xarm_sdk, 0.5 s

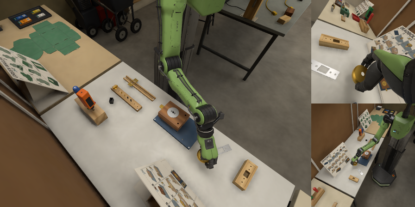R 569 -252 86, 0 0 -100, 97 -26 0, 60, tips 15 9 124, 24 84 125, 6 85 125, -10 43 56. Base. Camera 633 -543 806, -48 26 -84, 47 88 1
arm.set_servo_cartesian([569.3, -252.4, 85.9, 179.8, 0.0, 75.0])
arm.set_gripper_position(531)
arm.move_thumb(15.2, 9.4, 124.4)
arm.move_index(23.9, 84.0, 125.2)
arm.move_middle(6.1, 84.8, 125.4)
arm.move_ring(-9.8, 43.1, 55.7)
base.move(0.0, 0.0, 0.0)

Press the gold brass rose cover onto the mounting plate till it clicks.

arm.set_servo_cartesian([498.4, -256.6, 121.0, 180.2, 0.1, 71.9])
arm.set_gripper_position(400)
arm.move_thumb(16.2, 27.2, 123.2)
arm.move_index(22.9, 74.7, 125.3)
arm.move_middle(6.3, 75.6, 124.0)
arm.move_ring(-9.8, 42.8, 56.0)
base.move(0.1, 0.0, 0.0)
